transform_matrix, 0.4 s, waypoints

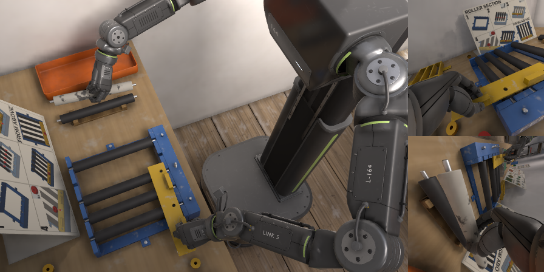R 568 -286 892, 60 -20 -77, 12 98 -16, 24, tips 12 21 104, 20 57 106, 5 58 105, -9 36 47, -18 35 43. L 467 209 884, 0 -41 -91, -100 0 0, 7, tips 13 -28 104, 20 -47 106, 6 -49 105, -8 -36 47, -19 -35 42. Base. Camera 601 460 1905, -25 -41 -88, -91 41 7
right matrix: -0.789 0.115 0.603 0.568 -0.009 0.980 -0.199 -0.286 -0.614 -0.162 -0.772 0.892; gripper: 0.024; thumb: 0.012 0.021 0.104; index: 0.020 0.057 0.106; middle: 0.005 0.058 0.105; ring: -0.009 0.036 0.047; little: -0.018 0.035 0.043
left matrix: 0.003 -1.000 -0.002 0.467 -0.913 -0.002 -0.408 0.209 0.408 0.003 -0.913 0.884; gripper: 0.007; thumb: 0.013 -0.028 0.104; index: 0.020 -0.047 0.106; middle: 0.006 -0.049 0.105; ring: -0.008 -0.036 0.047; little: -0.019 -0.035 0.042
base: 0.000 0.000 0.000

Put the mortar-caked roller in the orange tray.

right matrix: -0.791 0.165 0.590 0.562 -0.013 0.958 -0.286 -0.400 -0.612 -0.234 -0.755 0.885; gripper: 0.009; thumb: 0.013 0.037 0.100; index: 0.019 0.047 0.103; middle: 0.005 0.052 0.103; little: -0.018 0.035 0.042
left matrix: 0.003 -1.000 -0.003 0.466 -0.913 -0.001 -0.408 0.209 0.408 0.004 -0.913 0.884; gripper: 0.000; thumb: 0.015 -0.043 0.099; index: 0.017 -0.036 0.101; middle: 0.005 -0.045 0.104; little: -0.018 -0.034 0.043
